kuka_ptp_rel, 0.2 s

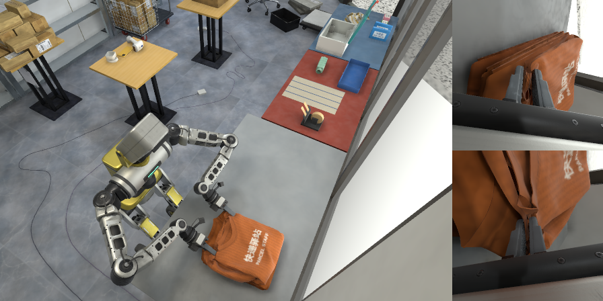R joints 91 37 -116 123 -160 72 15, 493 -108 80, 80 7 -60, 60 3 80, 7. L joints 74 35 -98 124 -164 91 173, 473 105 80, 80 6 -60, 60 -22 77, 15. Torso joints 346. Base. Camera 745 -428 1391, -30 52 -80, 86 51 1

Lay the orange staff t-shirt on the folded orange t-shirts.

R: PTP_REL {A1 0.30, A2 0.32, A3 0.12, A4 0.39, A5 0.10, A6 0.10, A7 -0.18}
R: GRIP(26.4)
L: PTP_REL {A1 0.18, A2 0.13, A3 0.34, A4 0.25, A5 0.55, A6 0.12, A7 -0.17}
L: GRIP(26.0)
